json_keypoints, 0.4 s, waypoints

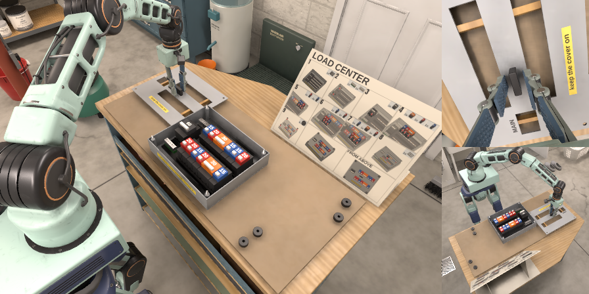R 565 383 54, -1 -1 -100, -100 0 1, 30. Base. Camera 80 -432 774, 43 50 -75, 75 -66 -1
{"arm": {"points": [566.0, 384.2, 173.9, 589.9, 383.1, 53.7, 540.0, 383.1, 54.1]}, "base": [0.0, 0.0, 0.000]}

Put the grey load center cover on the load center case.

{"arm": {"points": [565.9, 384.4, 170.7, 575.3, 383.6, 50.7, 555.1, 383.6, 50.8]}}
